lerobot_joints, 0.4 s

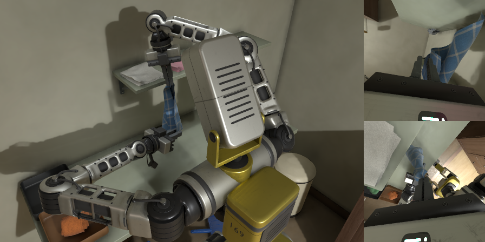R joints 138 10 -115 58 -37 115 86, 421 -89 403, -20 -6 -98, -63 -76 18, 2. L joints 87 38 -101 118 124 -2 -43, 386 -90 194, 12 -97 -21, 99 13 0, 14. Torso joints 324. Base. Camera -303 468 917, 61 -52 -60, -65 -76 0
{"right_j1.pos": 138.0, "right_j2.pos": 10.1, "right_j3.pos": -114.6, "right_j4.pos": 58.4, "right_j5.pos": -37.2, "right_j6.pos": 115.1, "right_j7.pos": 86.2, "right_grip.pos": 2, "left_j1.pos": 87.3, "left_j2.pos": 37.7, "left_j3.pos": -101.1, "left_j4.pos": 117.9, "left_j5.pos": 124.5, "left_j6.pos": -2.4, "left_j7.pos": -42.7, "left_grip.pos": 13, "t1.pos": 323.5, "forward.pos": 0.0, "left.pos": 0.0, "turn_left.pos": 0.0}

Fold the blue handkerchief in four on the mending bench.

{"right_j1.pos": 138.1, "right_j2.pos": 10.1, "right_j3.pos": -114.6, "right_j4.pos": 58.4, "right_j5.pos": -37.2, "right_j6.pos": 115.1, "right_j7.pos": 86.2, "right_grip.pos": 5, "left_j1.pos": 88.9, "left_j2.pos": 35.5, "left_j3.pos": -103.0, "left_j4.pos": 117.2, "left_j5.pos": 124.6, "left_j6.pos": -0.5, "left_j7.pos": -41.7, "left_grip.pos": 13, "t1.pos": 323.5, "forward.pos": 0.0, "left.pos": 0.0, "turn_left.pos": 0.0}
